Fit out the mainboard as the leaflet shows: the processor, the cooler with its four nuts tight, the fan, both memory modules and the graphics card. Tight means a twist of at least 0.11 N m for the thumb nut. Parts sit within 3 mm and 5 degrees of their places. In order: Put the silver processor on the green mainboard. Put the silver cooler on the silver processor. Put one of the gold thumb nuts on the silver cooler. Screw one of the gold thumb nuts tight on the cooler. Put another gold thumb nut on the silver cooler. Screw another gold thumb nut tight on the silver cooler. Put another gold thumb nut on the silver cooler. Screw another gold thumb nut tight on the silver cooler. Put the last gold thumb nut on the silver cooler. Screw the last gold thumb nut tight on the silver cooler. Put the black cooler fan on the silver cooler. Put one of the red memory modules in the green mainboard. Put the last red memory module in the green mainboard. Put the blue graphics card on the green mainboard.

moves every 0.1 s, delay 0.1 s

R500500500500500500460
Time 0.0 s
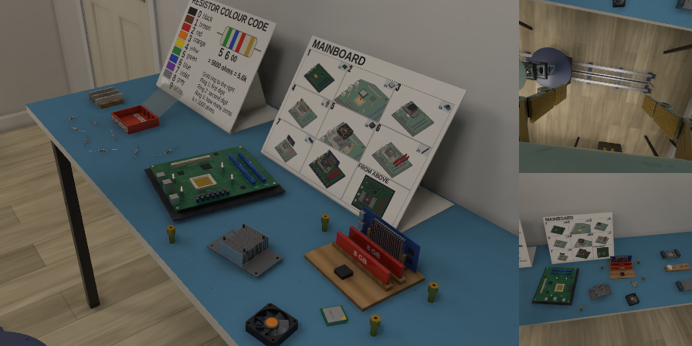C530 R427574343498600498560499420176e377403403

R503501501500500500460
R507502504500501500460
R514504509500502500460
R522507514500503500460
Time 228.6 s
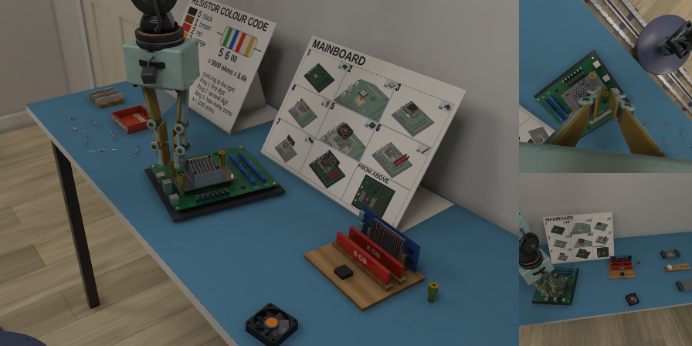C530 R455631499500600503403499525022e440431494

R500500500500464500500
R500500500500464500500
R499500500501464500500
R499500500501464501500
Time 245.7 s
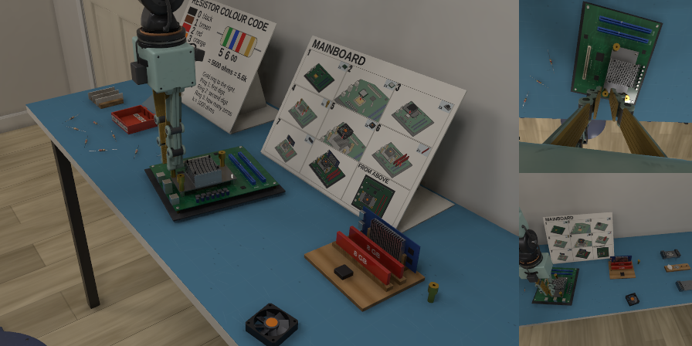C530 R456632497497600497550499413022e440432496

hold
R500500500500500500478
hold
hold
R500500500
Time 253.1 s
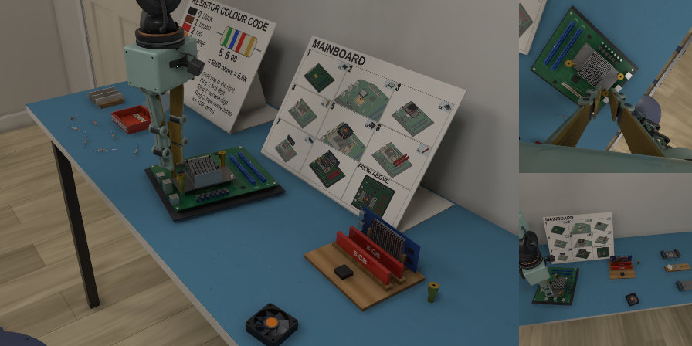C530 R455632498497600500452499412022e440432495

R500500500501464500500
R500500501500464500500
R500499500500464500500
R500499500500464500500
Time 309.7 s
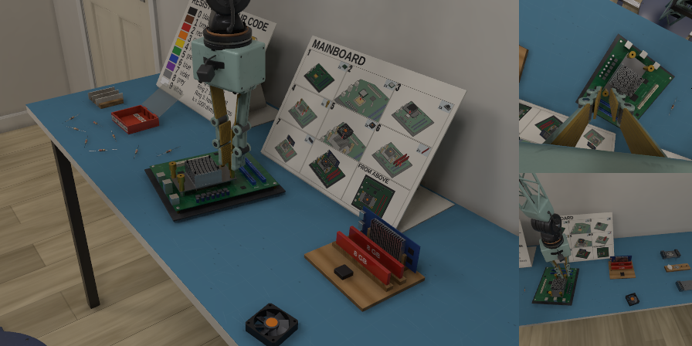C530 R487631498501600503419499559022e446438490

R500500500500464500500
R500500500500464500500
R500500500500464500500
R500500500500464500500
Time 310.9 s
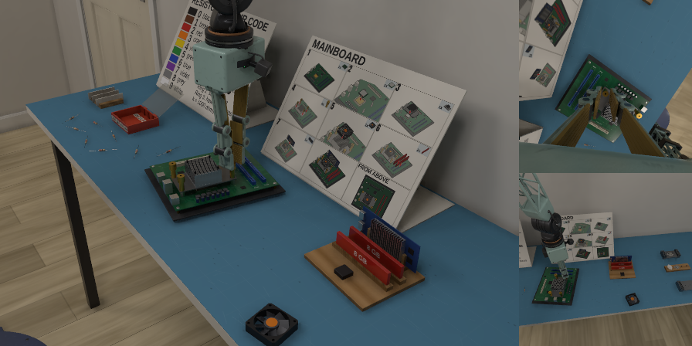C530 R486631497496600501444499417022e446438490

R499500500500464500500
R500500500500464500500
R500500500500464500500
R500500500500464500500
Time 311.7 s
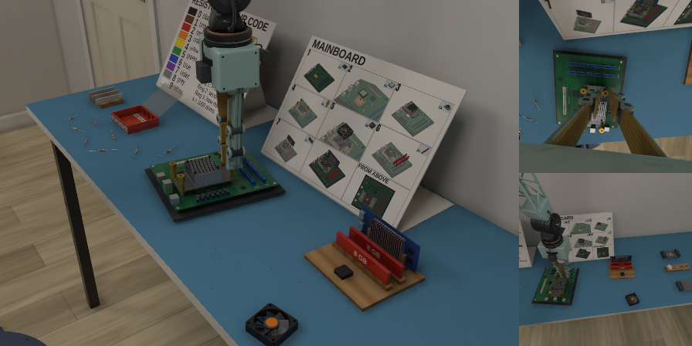C530 R487631496497600497544499410022e446438491

hold
R500500500500498500500
hold
hold
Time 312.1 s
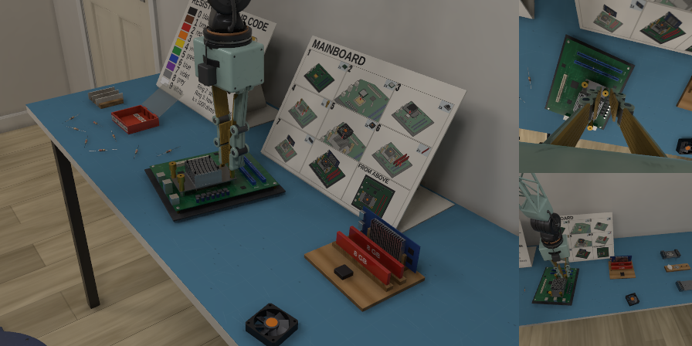C530 R487631496498600497564499423022e446438491

hold
R500500501500500500478
hold
hold
hold
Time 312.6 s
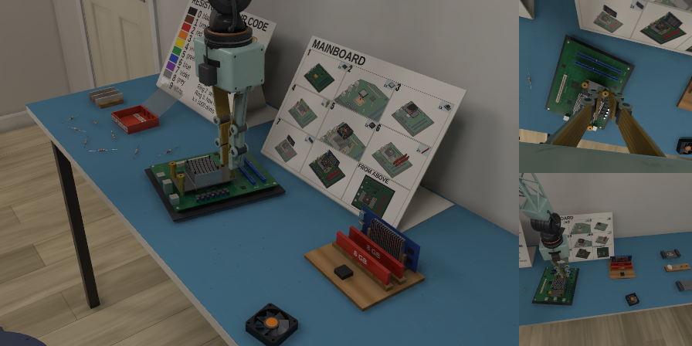C530 R487631496498600497564499423013e446438491

hold
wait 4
R500500500500503500500
R500500500500516500500
R500500500500529500500
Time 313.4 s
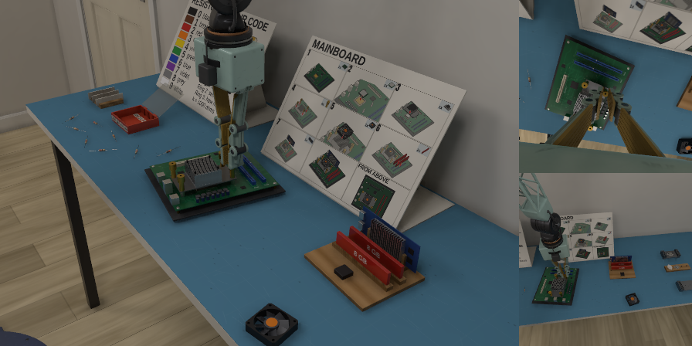C530 R487631496498600497563499422012e446438491

R500500500500535500500
R500500500500536500500
R500500500500536500500
R500500500500536500500
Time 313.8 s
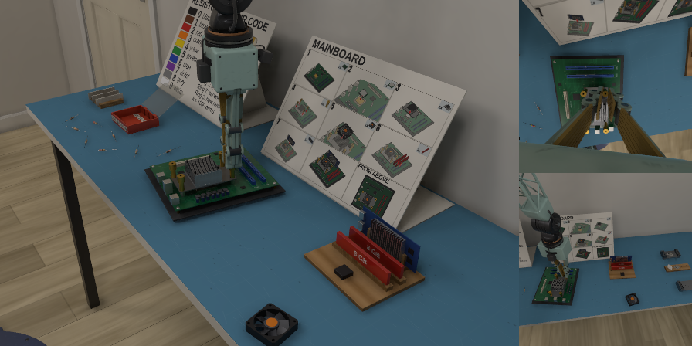C530 R487631496497600498521499402012e446438491

R500500500500536500500
R500500500500536500500
R500500500500536500500
R500500500500536500500
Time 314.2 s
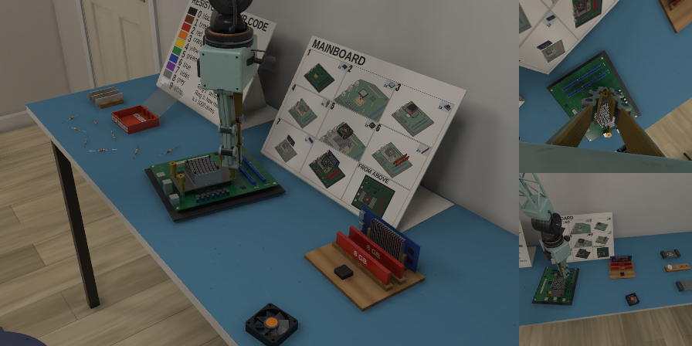C530 R486631497496600500469499405012e446438490

R500500500500536500500
R500499500499536500500
R500499500499536500500
R500499500500536500500
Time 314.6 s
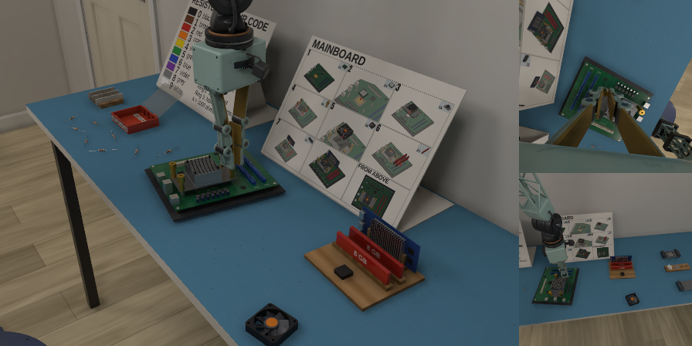C530 R486631497497600501425499434012e446438490

R499499500501536500500
R499499500500536500500
R500499500499536500500
R500499500500536500500
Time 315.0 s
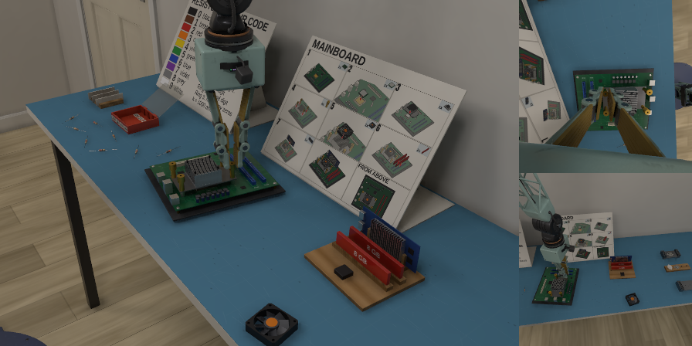C530 R486631497498600503402499480012e446438490

R500499500501536500500
R500499499500536500500
R500499499499536500500
R500499501499536500500
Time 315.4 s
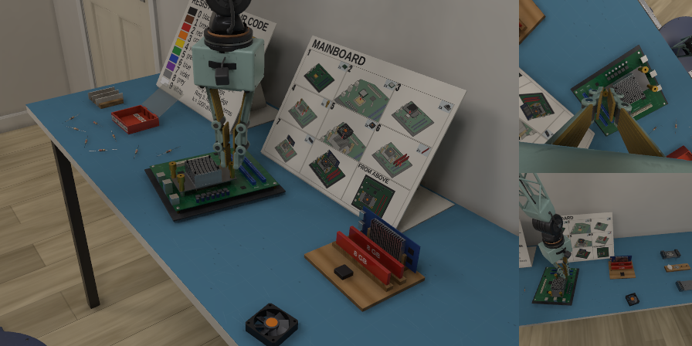C530 R486631498500600504406498533012e446438490

R500499501500536500500
R500499501500530500500
R500499500501517499500
hold
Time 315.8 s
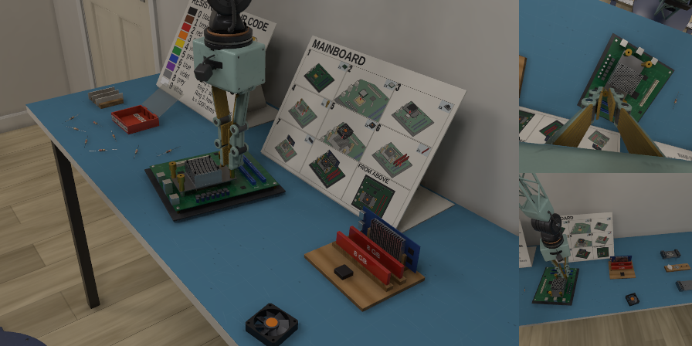C530 R487631498501600503433499574012e446438490

R500499500500500500500
hold
hold
R500500500500500499514
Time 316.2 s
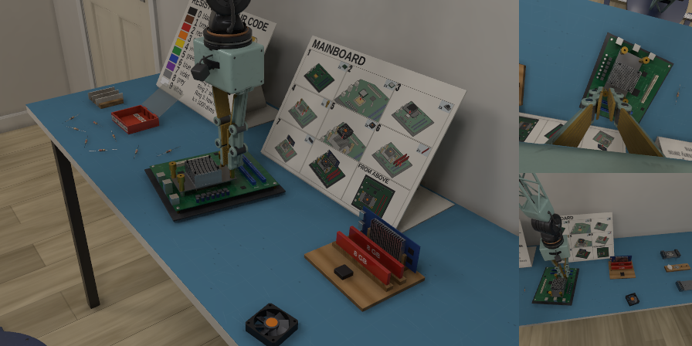C530 R487631498501600502436499577012e446438490

R500500500500500500509
hold
hold
hold
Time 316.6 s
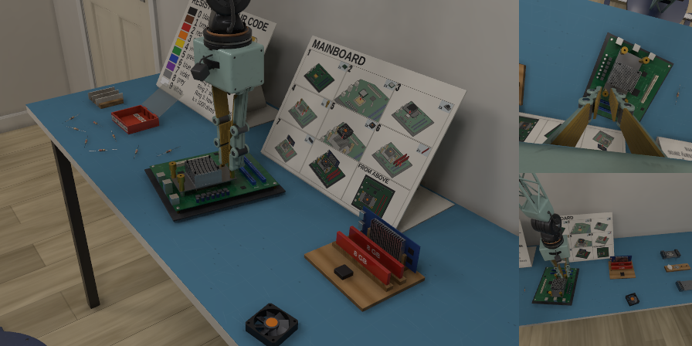C530 R487631498501600503436499577026e446438490

hold
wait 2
R500500500500495500500
R500500500500481500500
R500500500500469500500
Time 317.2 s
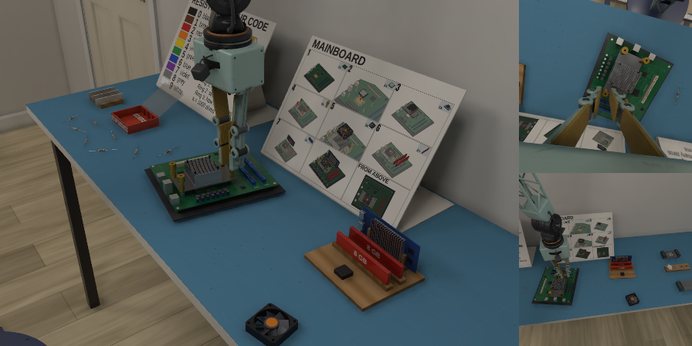C530 R487631498501600503434499575022e446438490

R500500500500464500500
R500500500500464500500
R500500500500464500500
R500500500500464500500
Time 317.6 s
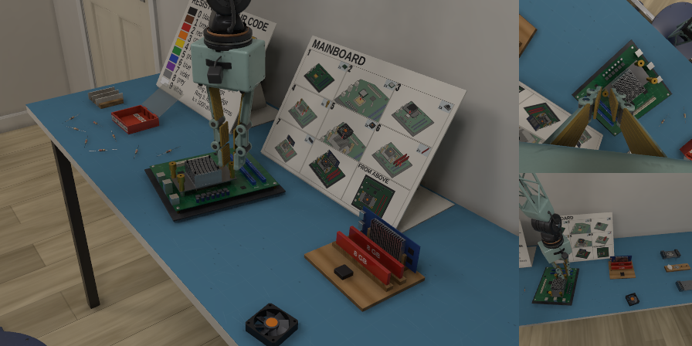C530 R486631498500600503407499536022e446438490

R500500500500464500500
R500500500500464500500
R500500500500464500500
R500500500500465501500
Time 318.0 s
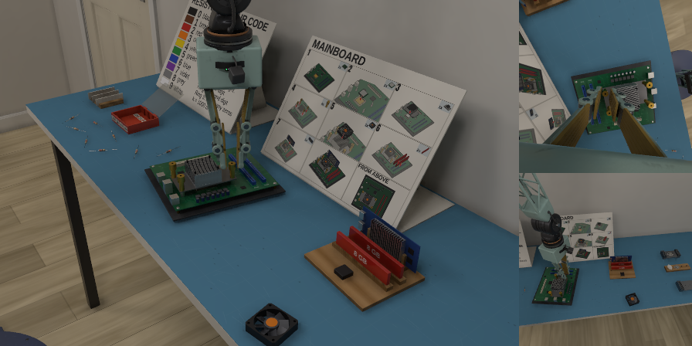C530 R486631498498600503401499484022e446438490

R500500501500464501500
R500500501500464500500
R500500500500464500500
R500500499500464500500
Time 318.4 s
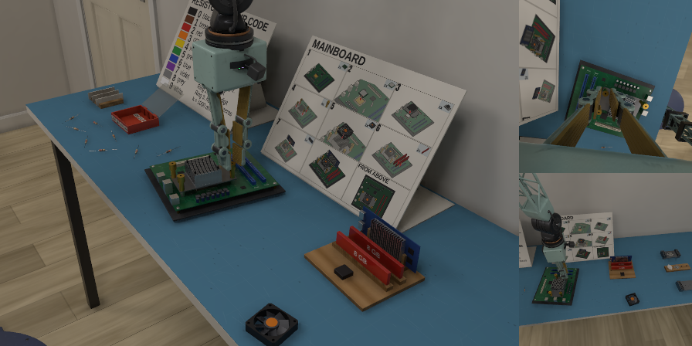C530 R486631497497600501423498436022e446438491

R500500500500464500500
R499500500500464500500
R500500500500464500500
R500500500500464500500
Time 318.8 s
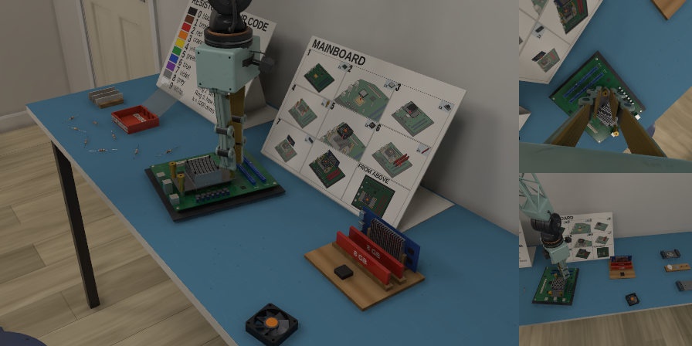C530 R486631497497600500465499406022e446438491

R500500500500464500500
R500499500500464500500
R501500500500464500500
R501500500500464500500
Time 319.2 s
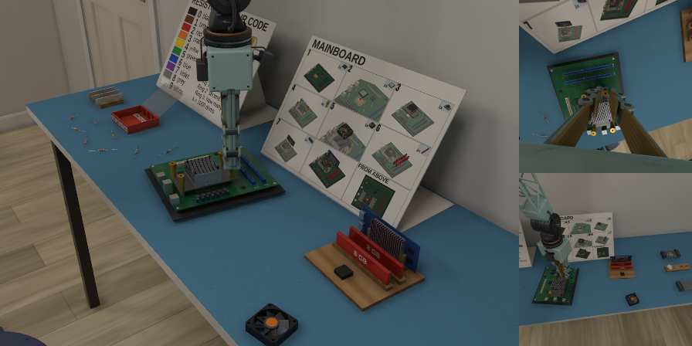C530 R487631496497600498517499402022e446438491

R500500500500465500500
R500500500500472500500
R500500500500486500500
hold
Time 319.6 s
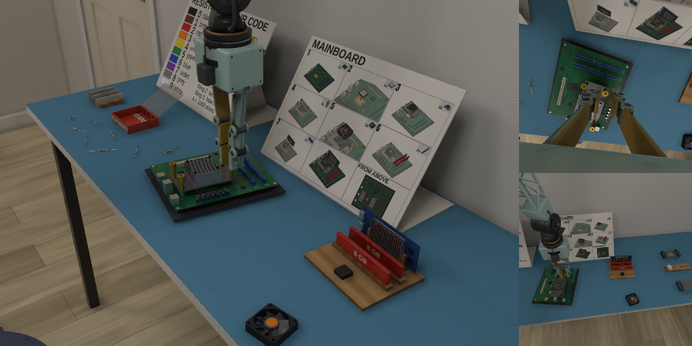C530 R487631496498600497562499421022e446438491

hold
hold
hold
R500500500500500500478
hold
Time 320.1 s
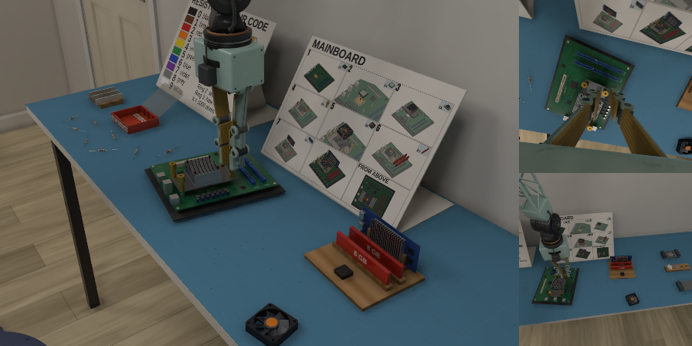C530 R487631496498600497564499423022e446438491

hold
hold
hold
hold
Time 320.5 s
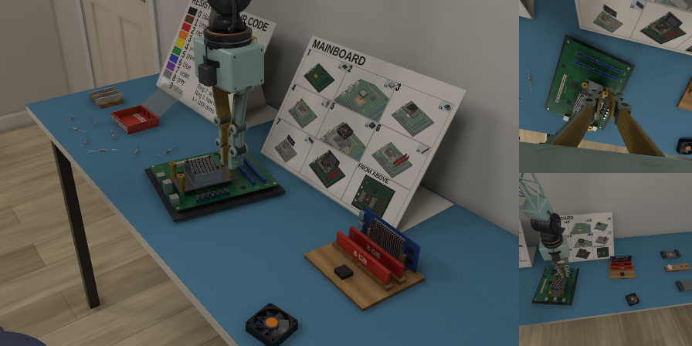C530 R487631496498600497564499423012e446438491

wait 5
R500500500500508500500
R500500500500522500500
R500500500500533500500
R500500500500536500500
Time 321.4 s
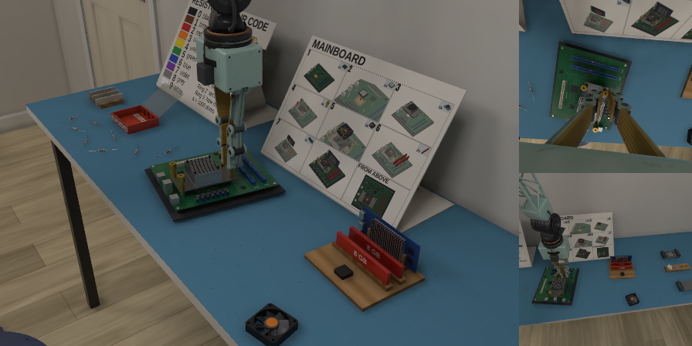C530 R487631496498600497547499412012e446438491

R500500500500536500500
R500500500500536500500
R500500500500536500500
R500500500500536500500
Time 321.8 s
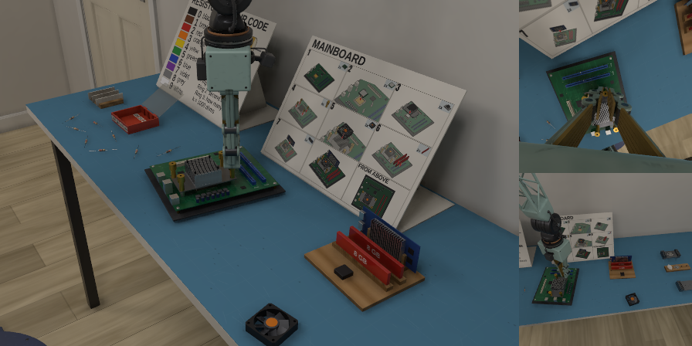C530 R487631496497600499496499400012e446438491

R500500500500536500500
R500500500500536500500
R500500500500535500500
R500500500500536500500
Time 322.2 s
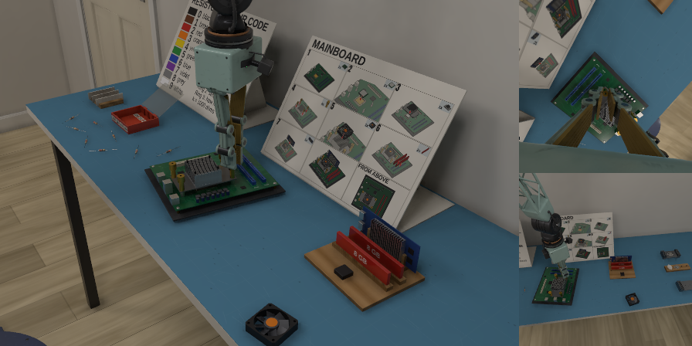C530 R486631497497600501446499416012e446438490

R500500500500536500500
R500499500500536500500
R500499500500536500500
R500499500500536500500
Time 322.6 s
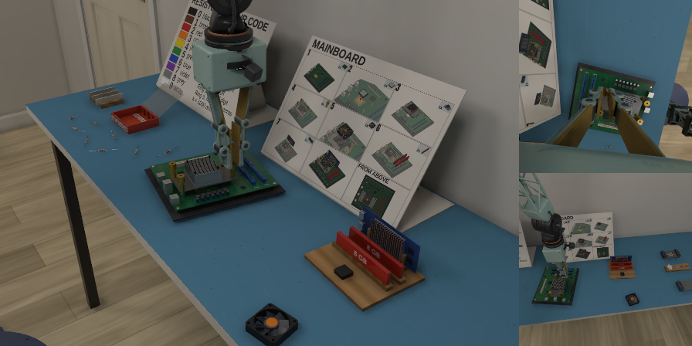C530 R486631497497600502411499455012e446438490

R500499500500536500500
R500499500500535500500
R500499500500535500500
R500499500500536500500
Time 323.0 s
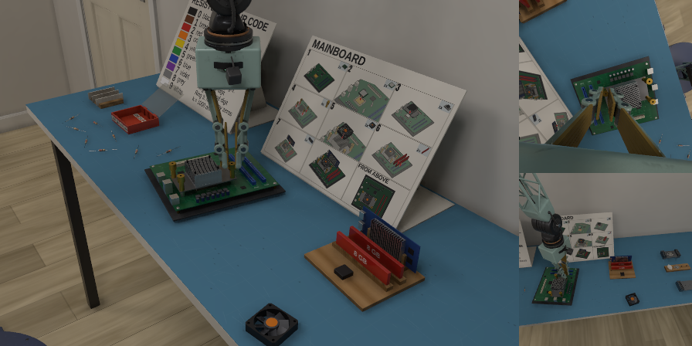C530 R486631498499600503400499505012e446438490

R500499500500536500500
R500499500500536500500
R500499500500536500500
R500499500500536500500
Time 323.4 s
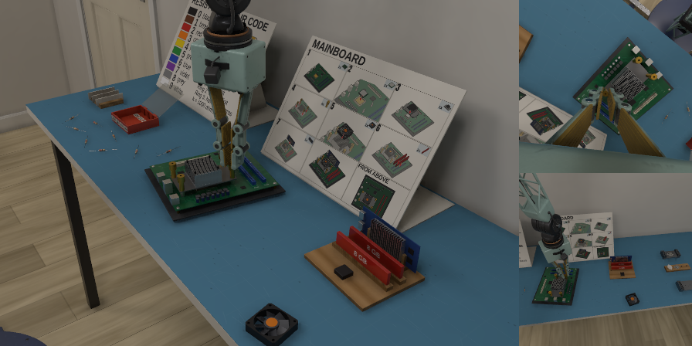C530 R487631498501600503416499555012e446438490

R500499500500525500500
R500499500500511500500
hold
hold
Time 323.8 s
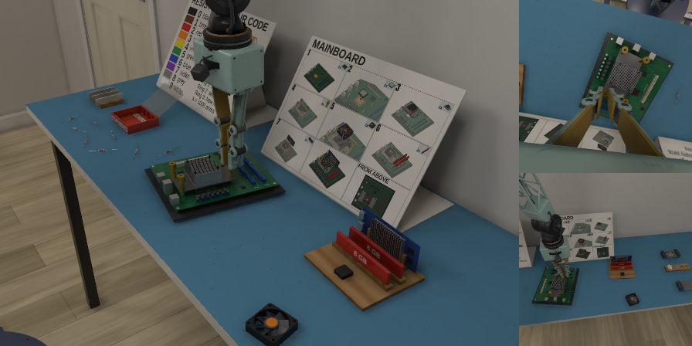C530 R487631498502600503436499577012e446438490

R500500500500500500514
R500500500500500500509
hold
hold
hold
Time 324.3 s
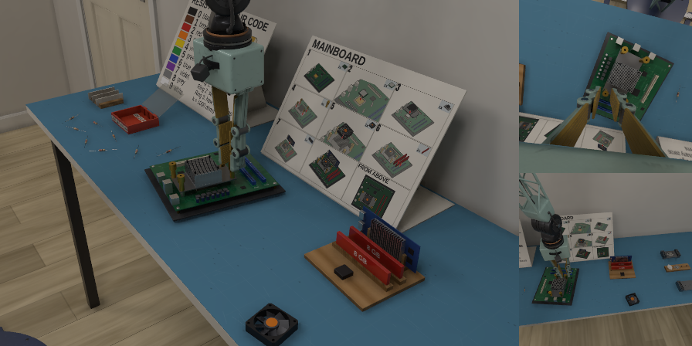C530 R487631498502600503436499577022e446438490

hold
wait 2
R500500500500496500500
R500500500500483500500
R500500500500470500500
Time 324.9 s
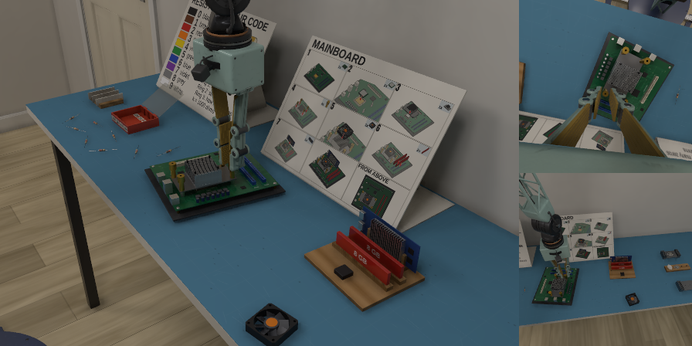C530 R487631498502600503432499574022e446438490

R500500500500464500500
R500500500500464500500
R500500500500464500500
R500500500500464500500
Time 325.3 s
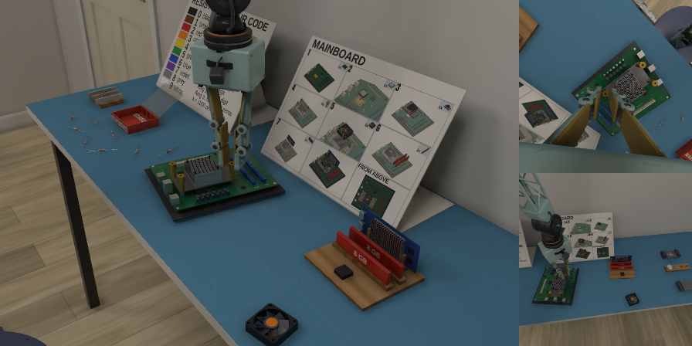C530 R486631498500600504405499531022e446438490

R500500500500464500500
R500500500500464500500
R500500500500464501500
R500500500500464501500
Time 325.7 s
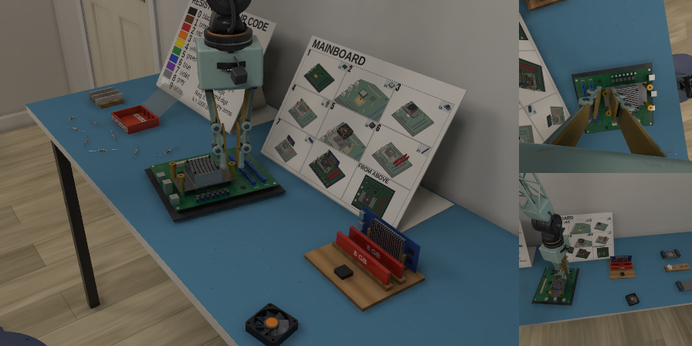C530 R486631498498600503402499479022e446438490

R500500500500464500500
R499500500500464500500
R499500500500464500500
R500500500500465500500
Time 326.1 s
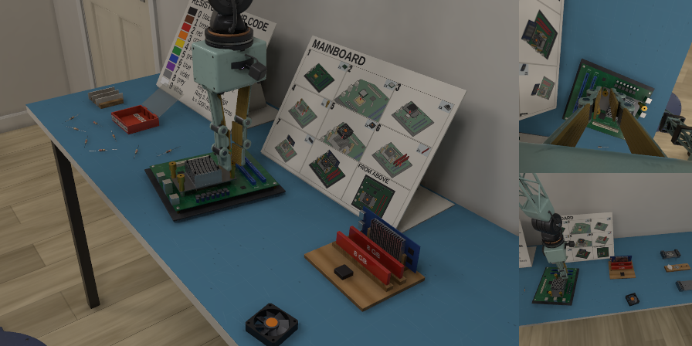C530 R486631497496600501427498432022e447438490

R500500500500465500500
R500500500500464500500
R500500500500464500500
R500500500500464500500
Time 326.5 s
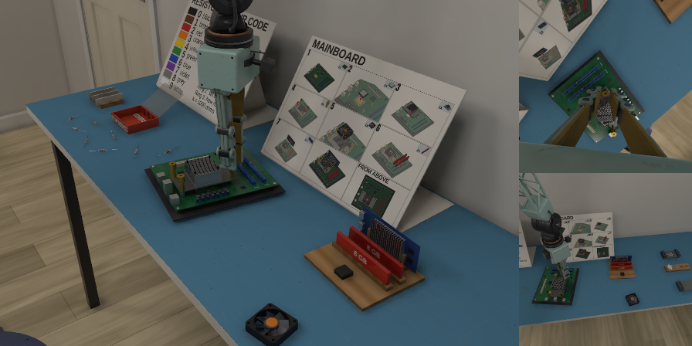C530 R486631497496600500470499405022e446438491

R500500500500464500500
R500500500500464500500
R500500500500464500500
R500500500500464500500
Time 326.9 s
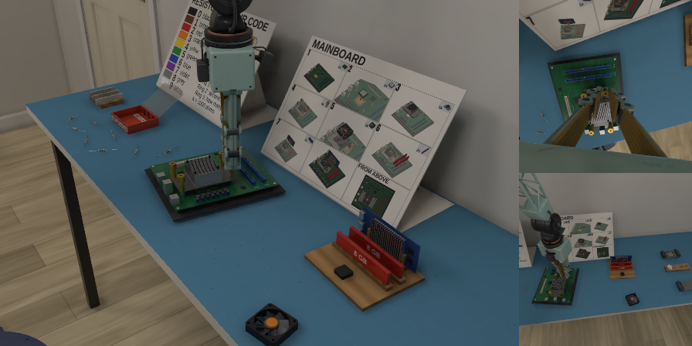C530 R487631496497600498522499403022e446438491

R500500500500464500500
R500500500500471500500
R500500501500485500500
hold
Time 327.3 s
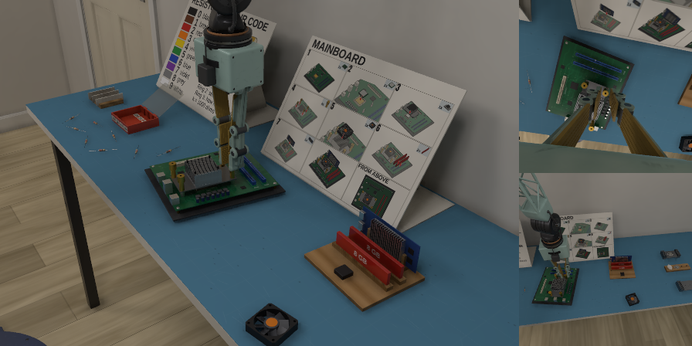C530 R487631496498600497563499423022e446438491

R501500500
hold
hold
hold
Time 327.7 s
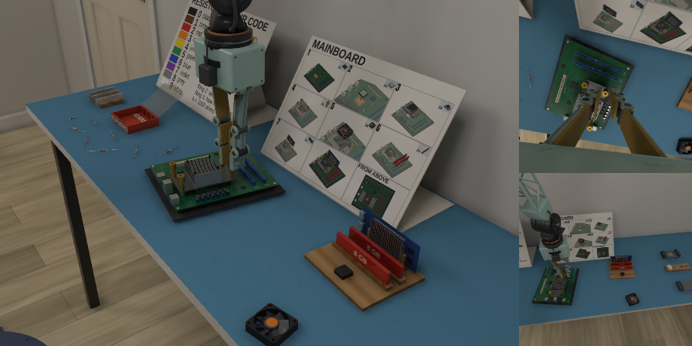C530 R487631496498600497564499423022e446438491

R500500500500500500478
hold
hold
hold
hold
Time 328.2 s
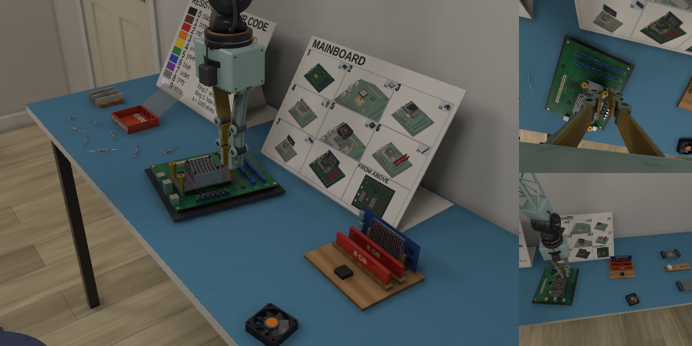C530 R487631496498600497564499423013e446438491

hold
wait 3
R500500500500507500500
R500500500500520500500
R500500499500531500500
